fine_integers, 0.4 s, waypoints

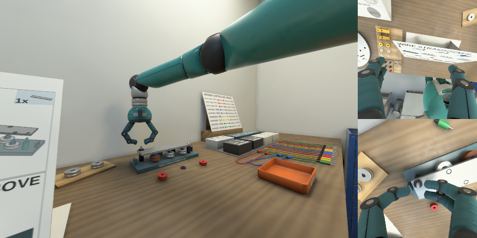R 625 -256 84, -1 -1 -100, -38 -92 1, 25, tips 0 -22 129, 12 20 131, -12 20 131. L 487 283 377, 0 0 -100, 0 -100 0, 126, tips 0 75 145, 12 -74 147, -12 -74 147. Base. Head -41 2. Camera 175 -60 200, 75 -66 -4, -66 -75 0
62515,-25559,8375,30689,-6107,-119,2460,0,-2154,12925,1151,2033,13070,-1152,1999,13088,48731,28331,37676,-31411,-28,20,12610,0,7514,14544,1152,-7406,14654,-1151,-7406,14654,0,0,0,-7215,367

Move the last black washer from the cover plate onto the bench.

62213,-25481,5687,30689,-6098,-124,2471,0,-2221,12933,1152,2022,13078,-1151,2050,13085,48733,28328,37673,-31410,-28,21,12610,0,7515,14544,1151,-7406,14654,-1151,-7406,14654,-5,-6,-2,-7196,367
